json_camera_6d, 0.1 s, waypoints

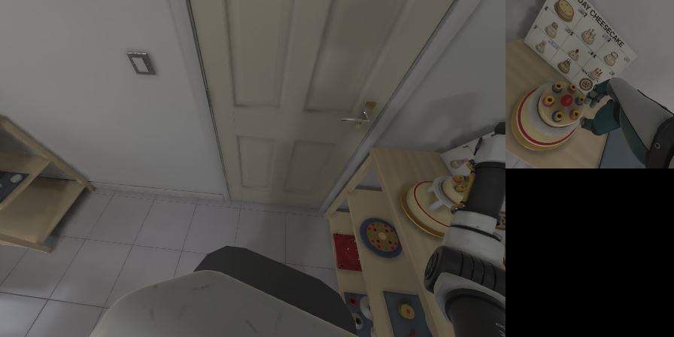R 692 68 536, 0 58 81, 100 -3 2, 26, tips 15 26 125, 24 67 125, 7 68 126, -10 40 66, -22 40 59. Base. Camera 696, 0 -59 -80
{"arm": {"position": [0.692, 0.068, 0.536], "rotation": [-0.039, -0.814, 0.580, 0.999, -0.031, 0.025], "gripper": 0.026, "thumb": [0.015, 0.026, 0.125], "index": [0.024, 0.067, 0.125], "middle": [0.007, 0.068, 0.126], "ring": [-0.010, 0.040, 0.066], "little": [-0.022, 0.040, 0.059]}, "base": [0.000, 0.000, 0.000]}

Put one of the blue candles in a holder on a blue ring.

{"arm": {"position": [0.712, 0.100, 0.512], "rotation": [-0.040, -0.813, 0.581, 0.999, -0.030, 0.026], "gripper": 0.016, "thumb": [0.015, 0.031, 0.125], "index": [0.024, 0.062, 0.125], "middle": [0.007, 0.063, 0.126], "ring": [-0.010, 0.040, 0.066], "little": [-0.021, 0.039, 0.060]}, "base": [0.000, 0.000, 0.000]}
